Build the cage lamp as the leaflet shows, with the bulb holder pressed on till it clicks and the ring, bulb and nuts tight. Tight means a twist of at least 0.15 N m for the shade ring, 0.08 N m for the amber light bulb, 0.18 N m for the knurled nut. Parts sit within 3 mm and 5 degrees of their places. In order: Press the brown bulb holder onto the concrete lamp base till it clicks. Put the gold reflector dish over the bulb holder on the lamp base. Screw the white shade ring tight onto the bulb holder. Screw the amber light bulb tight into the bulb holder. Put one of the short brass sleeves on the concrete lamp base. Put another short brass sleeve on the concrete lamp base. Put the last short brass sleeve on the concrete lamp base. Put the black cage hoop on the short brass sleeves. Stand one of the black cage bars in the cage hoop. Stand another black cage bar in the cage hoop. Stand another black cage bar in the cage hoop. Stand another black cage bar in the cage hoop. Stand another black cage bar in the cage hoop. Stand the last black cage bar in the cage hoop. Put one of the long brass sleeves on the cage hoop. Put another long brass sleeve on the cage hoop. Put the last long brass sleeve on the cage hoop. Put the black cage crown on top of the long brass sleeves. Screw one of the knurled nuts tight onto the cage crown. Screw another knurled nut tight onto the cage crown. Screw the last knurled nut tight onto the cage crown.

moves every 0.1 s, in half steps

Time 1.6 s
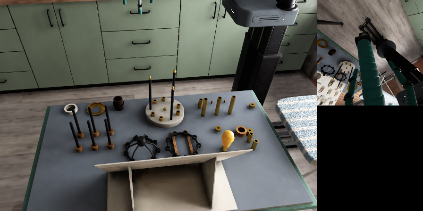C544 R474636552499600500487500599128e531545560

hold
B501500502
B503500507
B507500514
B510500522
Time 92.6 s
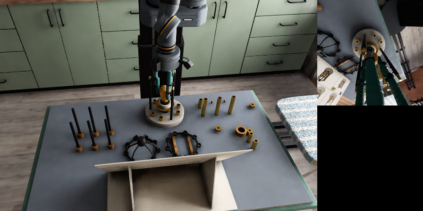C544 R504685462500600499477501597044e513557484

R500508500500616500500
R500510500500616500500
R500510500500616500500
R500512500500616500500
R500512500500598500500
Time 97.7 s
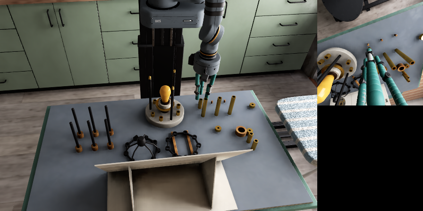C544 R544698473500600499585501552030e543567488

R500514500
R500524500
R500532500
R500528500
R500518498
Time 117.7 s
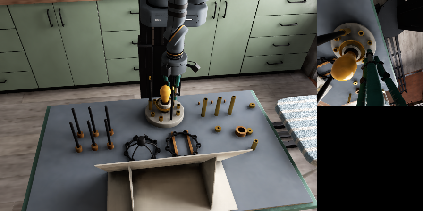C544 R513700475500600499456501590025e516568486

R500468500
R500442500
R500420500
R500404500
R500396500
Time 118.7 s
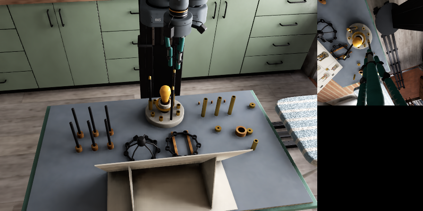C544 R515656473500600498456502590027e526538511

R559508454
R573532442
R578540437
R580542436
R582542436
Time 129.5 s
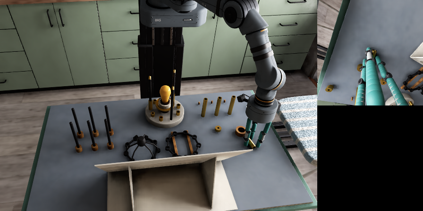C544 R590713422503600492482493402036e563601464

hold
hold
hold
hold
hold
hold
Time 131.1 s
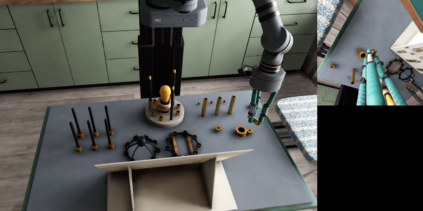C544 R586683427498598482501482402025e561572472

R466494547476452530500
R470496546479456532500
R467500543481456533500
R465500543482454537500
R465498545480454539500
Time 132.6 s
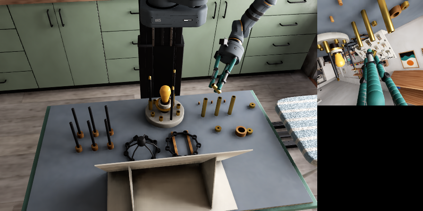C544 R555680467458542419588541476025e604591519

R461494554495480567500
R463496554497484566500
R461498554497488566500
R466508547499492558500
R475532533499496541500
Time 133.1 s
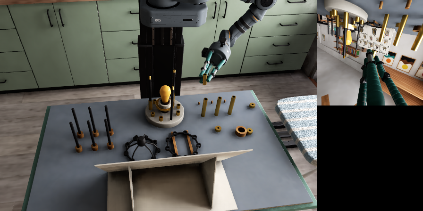C544 R546680479454513412556581483025e610620544

R486554518499500523500
R493568506
R498572500
R502572500504500499500
R502566500
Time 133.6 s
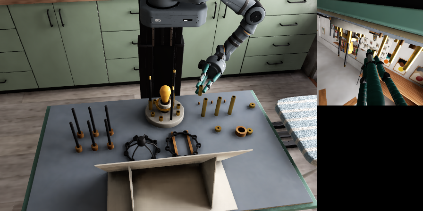C544 R543697482453507412547586481025e603639547

R502550500
R500532498
R500514500
hold
hold
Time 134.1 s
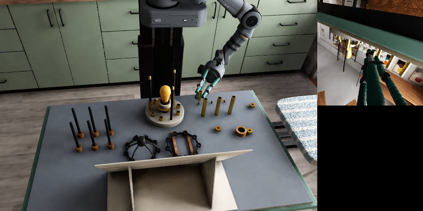C544 R544705482453508412547586483025e600644547

hold
hold
R502506498
R502512498
R502516498
R502518500
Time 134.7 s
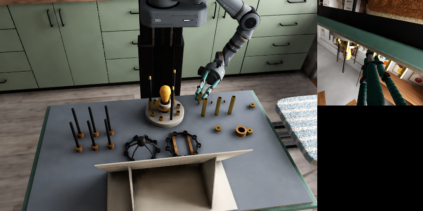C544 R544707481453508412547586482025e599646546

R502516500
R500514500
R500508500502500498500
hold
R500500500
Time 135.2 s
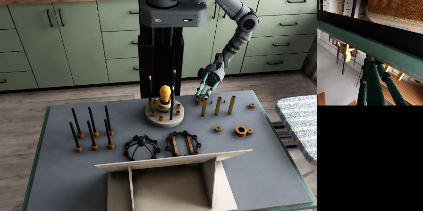C544 R544710481453509412548586483025e598648546

hold
R500500500498500500515
R500500500500500500508
hold
R500500500500500500500
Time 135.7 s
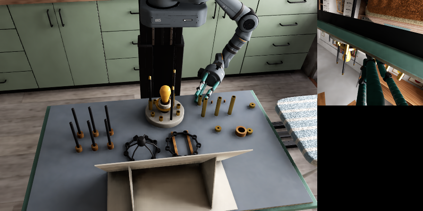C544 R544710481453509412548586483033e598648546

hold
hold
R505498511
R511494522
R517482531
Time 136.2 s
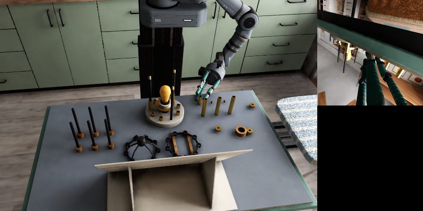C544 R546709485453509412548586483033e598647549

R520466532
R513442522
R506420507500500498500
R503412493500502484500
R501416485502506465500
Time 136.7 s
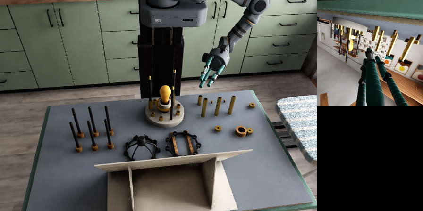C544 R548690487454515412556581484033e607630555

R501434479505510450500
R501454477505514441500
R501468477505518439500
R501474477505520441500e486396431
R500482482504518454500
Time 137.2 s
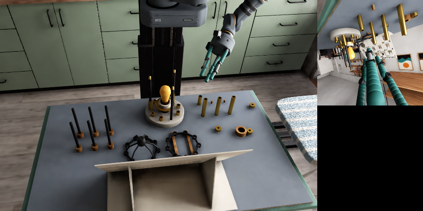C544 R549679482458545422587543477033e609597541

R499488488503516467500
R504488489502512473500e466442477
R504488489502512475500e449434485
R501488485505518468500e421414469
R500482482508528455500e386392442
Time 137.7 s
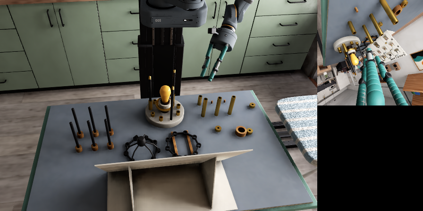C544 R550677479462559429592521467033e596578532

R501478477511534448500e368386424
R503478477513538448500e370396417
R503478477515542451500e366412418
R503478479516544453500e367426430
R503478479516544455500e374442443
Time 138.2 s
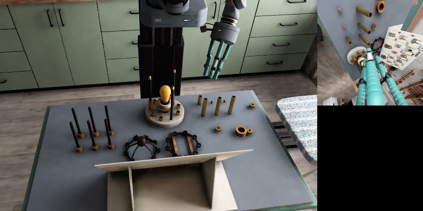C544 R550670473473583451575486436033e561551511

R503476479519546459500e380456450
R503476479522548462500e391464455
R503476479523550466500e413470462
R505478478525552467500e432480464
R506478480526554471500e443488466
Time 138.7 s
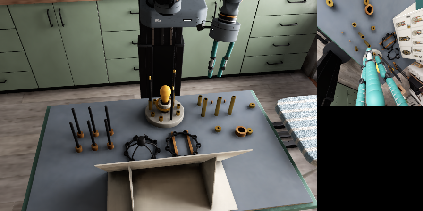C544 R551664467488597479532483407033e534542500

R503486487527552475500
R497500497526546480503
R491526512519532485500
R486550528511516493500
R481568541504504499494
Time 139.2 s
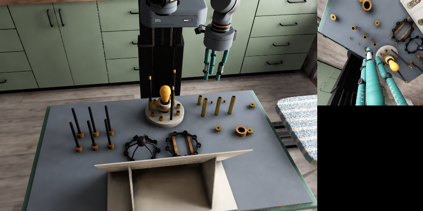C544 R550669469500600500496500400036e528544491

R478576546
R477580544e531542476
R478580540500500498504e524554478
R484578528
R491574516
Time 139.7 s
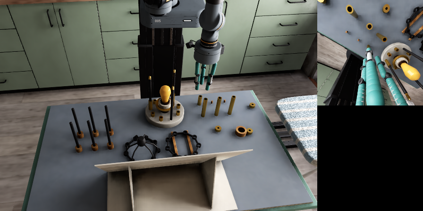C544 R545689478500600500496500400034e537557484

R497560507
R500542502e515540486
R500522500e505522495
Re498508500
R500500500
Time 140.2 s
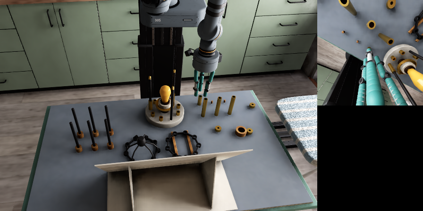C544 R544699479500600500496500400030e542566481

hold
hold
R500506500
R502514498
R502524498
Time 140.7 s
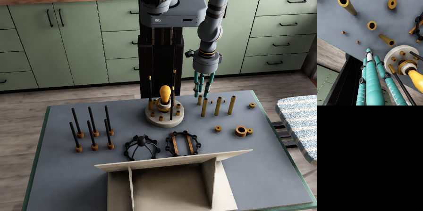C544 R545701479500600499496499400030e542567480

R500530500
R502526500
R502516500
R500506500
hold
hold
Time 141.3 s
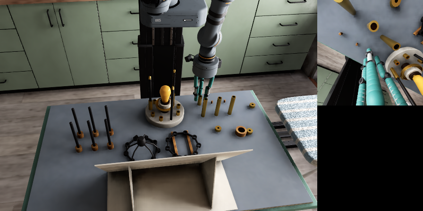C544 R545706479500600500496500400030e544573479

R500500500500500500480
hold
hold
hold
hold
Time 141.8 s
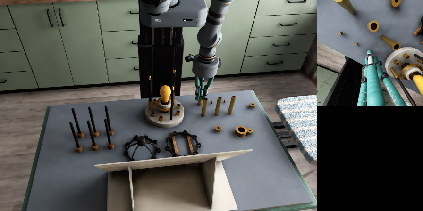C544 R545706479500600500496500400015e544573479

hold
R500500500500500500494
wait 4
R500488500
R500472500
R500450500
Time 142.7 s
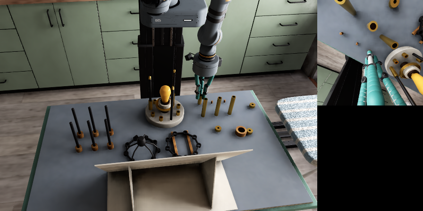C544 R545703479500600500496500400015e543570479

R500436500
R498444500
R500462500
R500482500
hold
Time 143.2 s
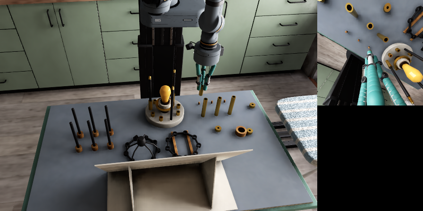C544 R545691479500600500496500400015e537558484

hold
R495492495500504500500
R485478487500508500500e464482504
R469460474500512500500e431470514
R458442462500518500500e415460515
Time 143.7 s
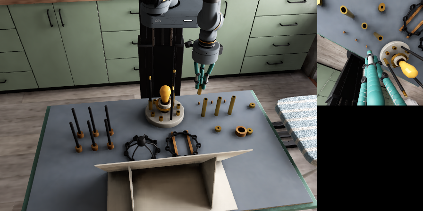C544 R541686476500600500490500400015e530555485

R449430456500522500500
R446428451500524500500
R445426449500526500500
R446424451500526502500
R444424451498524502500
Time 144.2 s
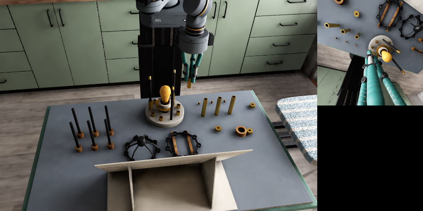C544 R529668464501600500470500404015e507543490

R444424451498524502500
R446428451500524502500
R450436454500522502500
R460462462500518502500
R471490472500514502500
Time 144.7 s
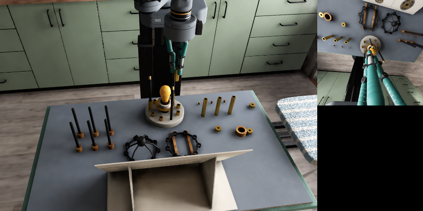C544 R514648451501600500449500414015e496539494

R484514483498508500500
R494524491
R498518498
hold
hold
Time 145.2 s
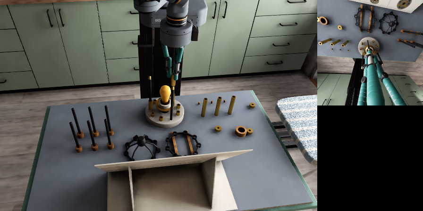C544 R511652448500600499446499416015e495540492

hold
hold
R500508502
R500516502
R500522502
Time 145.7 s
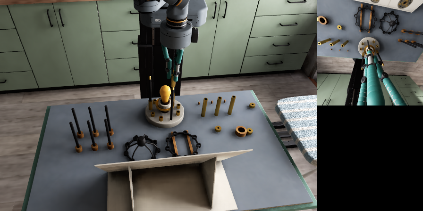C544 R511654448500600499446499416015e496541491

R500526500
R500536500
R500550500
R502566500
R500578500
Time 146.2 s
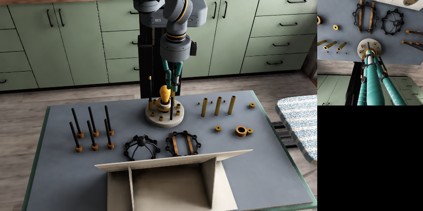C544 R511668448500600499446499416015e498546483

R500582500
R500582500
R500582500
R500580500
R500572500
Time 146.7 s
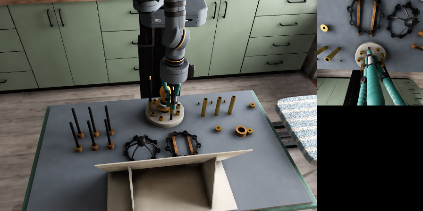C544 R511691448500600499446499416015e503560469

R500560500
R500542500
R500524500
R500510500
hold
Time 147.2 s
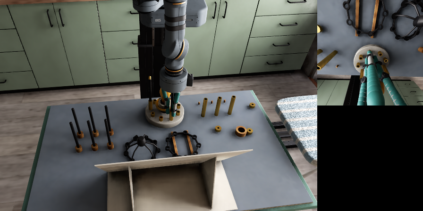C544 R511699448500600499446499416015e505568464

hold
R500502500500500500514
R500502500500500500510
hold
hold
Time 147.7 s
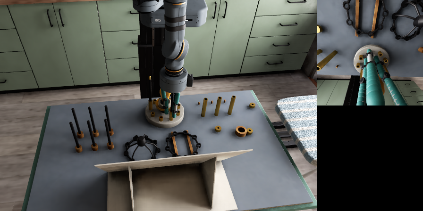C544 R511699448500600499446499416025e505569463

hold
hold
R500486500
R500470500
R500444500
R500420500
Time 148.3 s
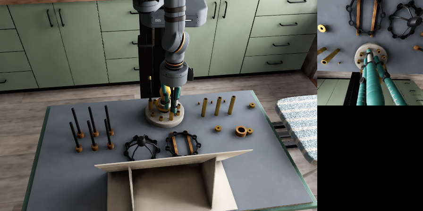C544 R511690448500600499446499416025e504563467

R500404500
R500396500
R500394500
R500396498
R503408493502496502500
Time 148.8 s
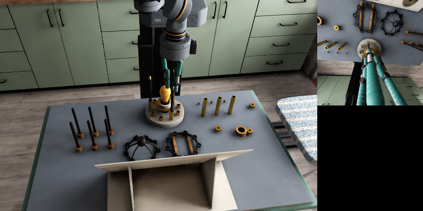C544 R511665448501600498446499416025e498545484

R507430484502490502513
R511472467502478500500
R517516449502468500525
R521552438500462502500
R523570431500458502526
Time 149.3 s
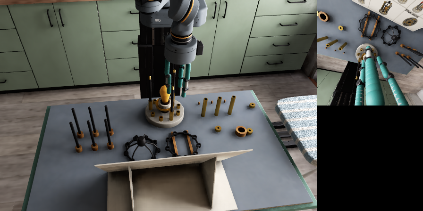C544 R516663437500600500471500404051e500547480

R523578429500454500500
R523580431498454498521
R520584436496458499500
R518590445496464501521
R513598460498474500500
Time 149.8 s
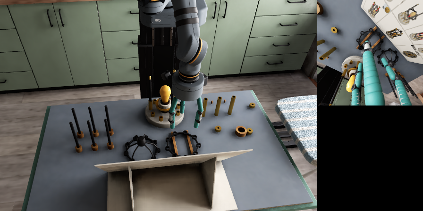C544 R521686420499600501508501400086e508568461

R509602475498484498521
R503600487
R501590496496498499520
R500566500
R500540500498500498520
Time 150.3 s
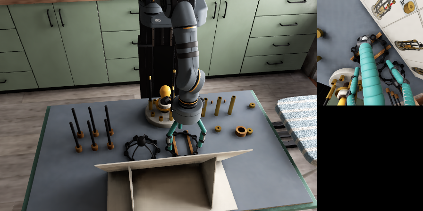C544 R522709418500600500513500401117e511587452

R500516498
R500504500
R500500500
hold
hold
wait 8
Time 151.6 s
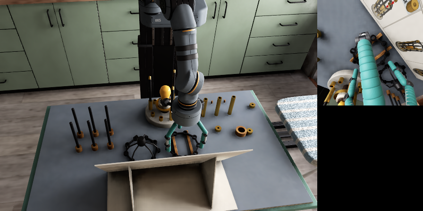C544 R522710418501600500513500401128e511589452

R500510500
R500520500
R500524500
R500520500500502500500
R500512500
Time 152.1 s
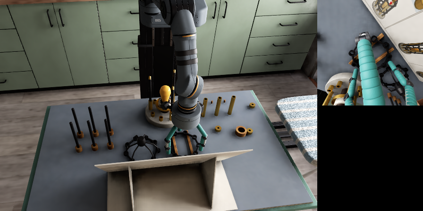C544 R522714418500600500513500401128e511593451

R500504500
hold
R500500500500500500487
R500500500
hold
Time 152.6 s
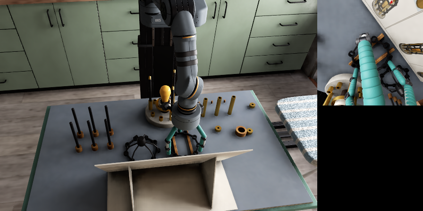C544 R522715418500600500512500401124e511593451

hold
hold
hold
R500500500500500500494
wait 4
R500488500
